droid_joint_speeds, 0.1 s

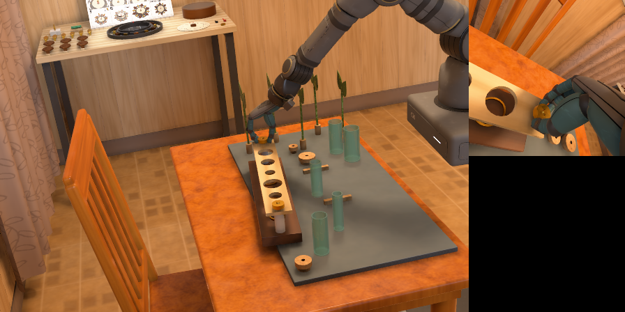R joints -11 44 -28 103 80 7 -57, 561 -120 110, 0 1 -100, 91 -41 0, 21, tips 13 22 104, 18 55 105, 3 55 105. Torso joints 573. Base. Camera 752 1483 845, -6 -90 -43, -99 12 -11

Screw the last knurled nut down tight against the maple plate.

[-0.94, 0.55, -1.09, -0.06, -0.24, 0.45, 1.40, 0.93, 0.000, 0.000, 0.000, 0.000, 0.000, 0.000, 0.000, 0.000, 0.000, -0.008, 0.000, 0.000, 0.00]
